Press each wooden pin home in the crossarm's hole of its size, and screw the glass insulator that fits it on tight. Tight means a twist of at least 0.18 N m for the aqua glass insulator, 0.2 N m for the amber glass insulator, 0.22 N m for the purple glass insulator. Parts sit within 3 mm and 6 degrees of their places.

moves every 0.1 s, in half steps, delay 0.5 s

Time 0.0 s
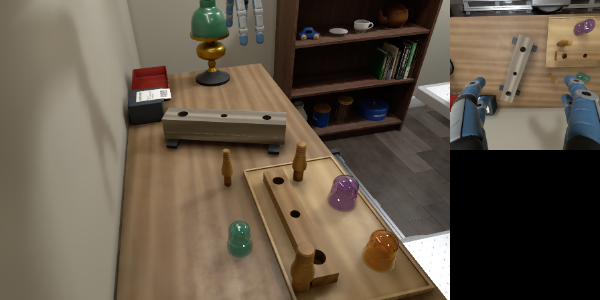C536 R510559448500600500520500402126t518426647i518574647m482574647r482426647e589451421

hold
R501500494t500504500i500496500m500496500r500504500
R500502486t500507500i500493500m500493500r500507500
R502500468t500510500i500490500m500490500r500510500
R505498450t500510500i500490500m500490500r500510500
R509500429t500509500i500489500m500489500r500511500
R516510411t500507500i500489500m500489500r500511500
R516516397t500505500i500489500m500489500r500511500
R515522389t500505500i500489500m500489500r500511500
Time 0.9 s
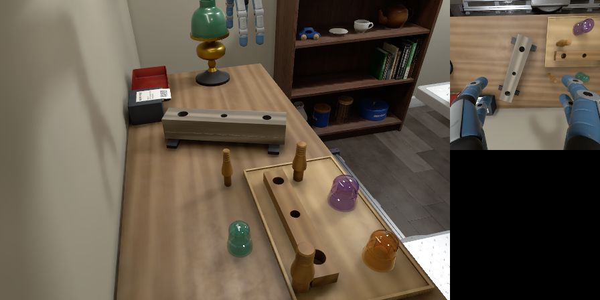C536 R511559445500600500520500402118t518433647i518567647m482567647r482433647e589450420

R513532389t500506500i500489500m500489500r500511500
R514540391t500507500i500489500m500489500r500511500
R516546395t500508500i500489500m500489500r500511500
R516548397t500509500i500489500m500489500r500511500
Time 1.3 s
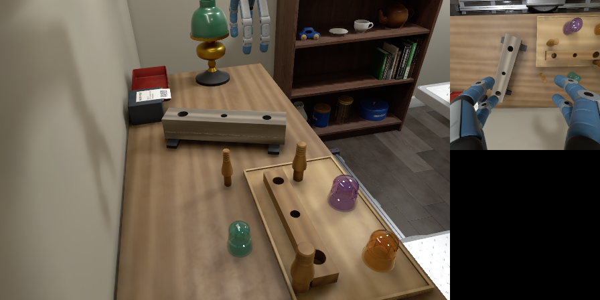C536 R513560428500600500520500402095t518443647i518554647m482554647r482446647e592448413

R514548397t500509500i500488500m500488500r500512500
R512550397t500509500i500495500m500495500r500505500
R512550395t500509500i500495500m500495500r500505500
R512552393t500510500
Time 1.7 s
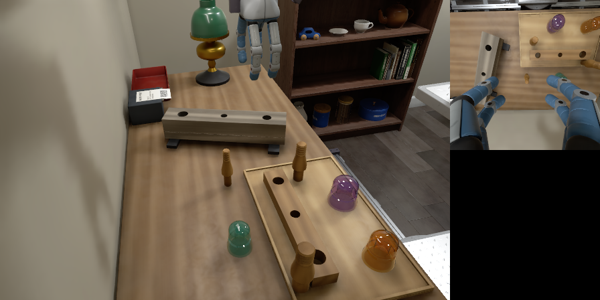C536 R516568406500600500520500402074t518451647i518541647m482541647r482459647e591448404

R512552393t500505500
R510550394t500506500
R510548394t500503499i500494499m500494499r500506499
R512548397i500499500m500499500r500501500
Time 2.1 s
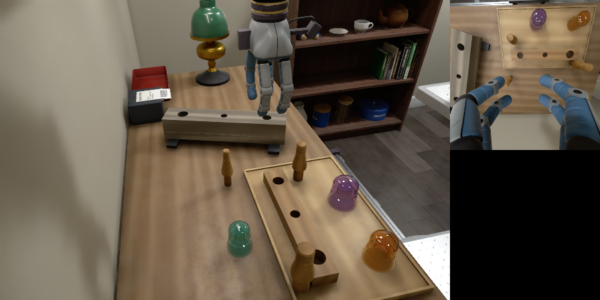C536 R519578385500600500520500402054t518462647i518532647m482532647r482468647e587451395

R514548397t500501500
R514546397i500502500m500502500r500498500
R513544403
R511542417
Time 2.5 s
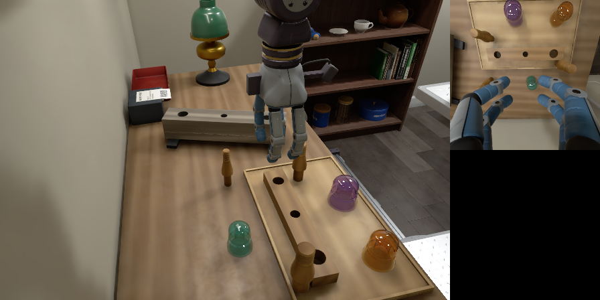C536 R521588363500600500520500402044t518470647i518529647m482529647r482471647e582456383

R508538439
R505532462
R502524482
R499518494
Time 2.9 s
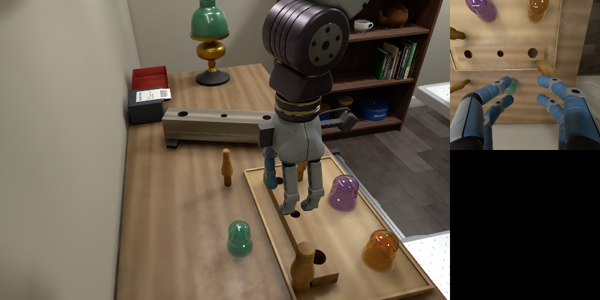C536 R524598343500600500520500402042t518471647i518529647m482529647r482471647e578463370

R498510498
hold
hold
R500502500
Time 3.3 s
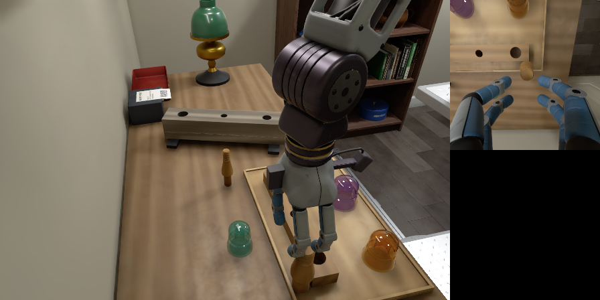C536 R525604334500600500520500402043t518471647i518529647m482529647r482471647e576468364

R500508500
R500516498
R500530498
R498544498t500502500i500498500m500498500r500502500
R498550500t500506500i500495500m500495500r500505500
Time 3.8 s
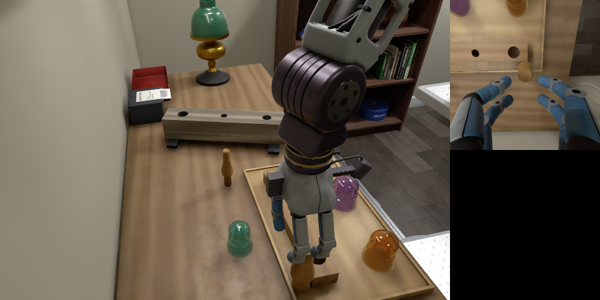C536 R525606333500600500520500402043t518471647i518529647m482529647r482471647e575469363

R498548500t500509500i500491500m500491500r500509500
R498536500t500511500i500489500m500489500r500511500
R500524500t500505500
Rt500504498i500494498m500494498r500506498
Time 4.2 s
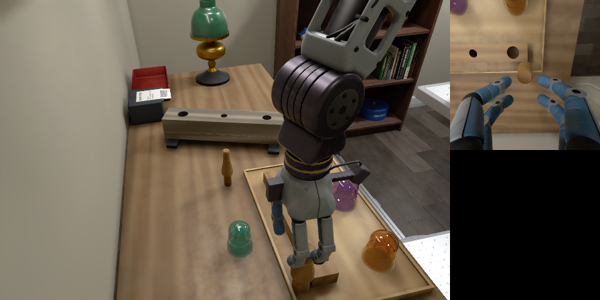C536 R525610333500600500520500402043t518471647i518529647m482529647r482471647e573472361

Rt500508496i500489495m500491496r500509496
R500502500t500512495i500484493m500487494r500513494
hold
Rt500512496i500483494
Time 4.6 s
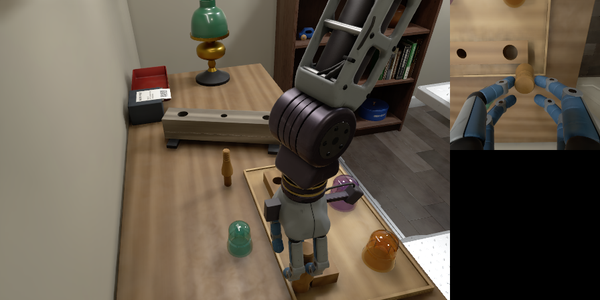C536 R525619333500600500520500402026t518480647i518521647m482520647r482480647e569477360

R500498500m500497499r500503499
R500492500
R500478500
R500462500
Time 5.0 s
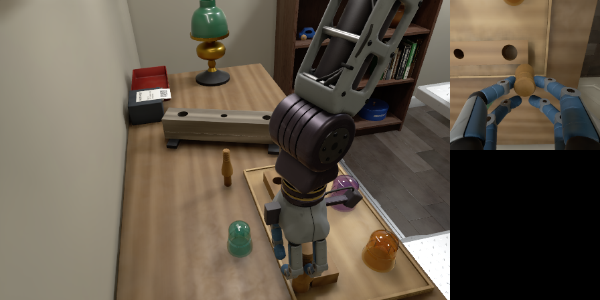C536 R525619333500600500520500402024t518480646i518520646m482509642r482491642e569478359

R500452500
R500448500
R500456500
R500470500
